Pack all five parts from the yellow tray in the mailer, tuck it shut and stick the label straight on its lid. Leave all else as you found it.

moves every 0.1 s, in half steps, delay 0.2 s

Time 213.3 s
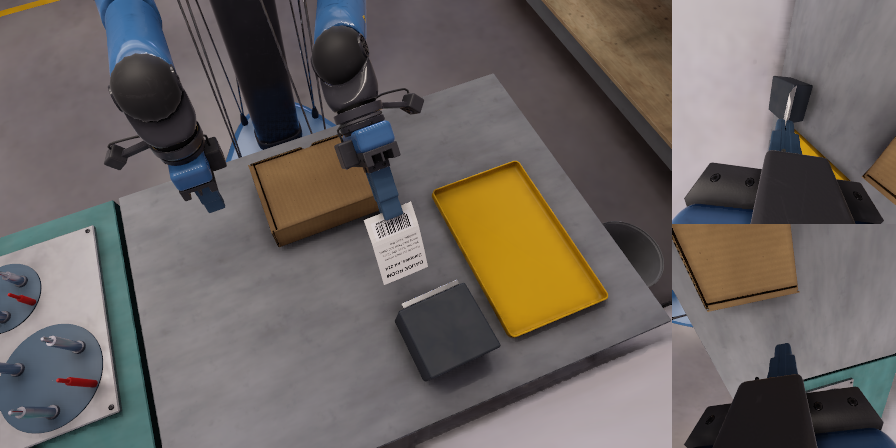C565 R448649327506598484535483408000e412606408 L516638318531557424478582553000e502605442

L441498577
L441496579500502500500
L439500578
L440506574
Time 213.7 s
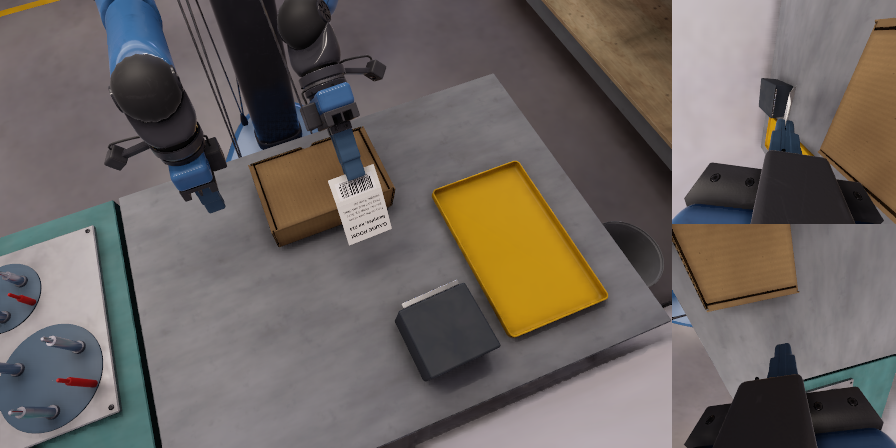C565 R448649327506598484535483408000e412606408 L503638335530558424479582554000e502608457

L445510567
L454518559500502500500
L471530536
L489540512
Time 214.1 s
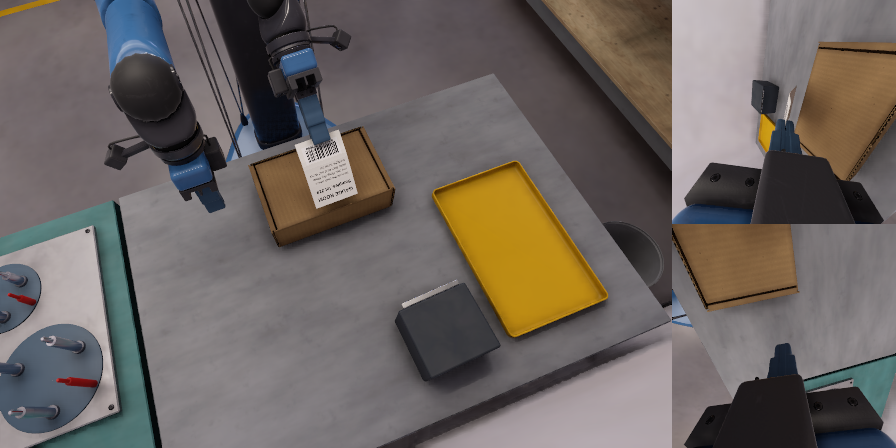C565 R448649327506598484535483408000e412606408 L490639351529557424479582554000e505609469

L498538500
L500534500
L500532502
L499530504
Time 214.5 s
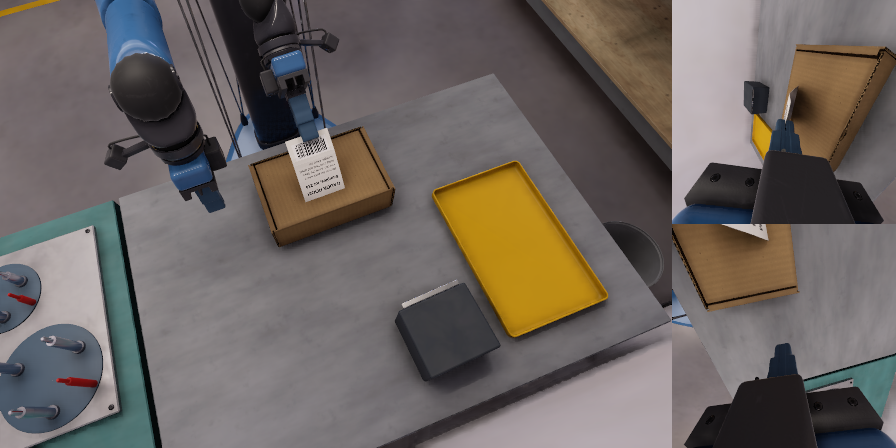C565 R448649327506598484535483408000e412606408 L487646356529557423480582554000e506608472

L497530505
L496530507
L498526508
L496524509
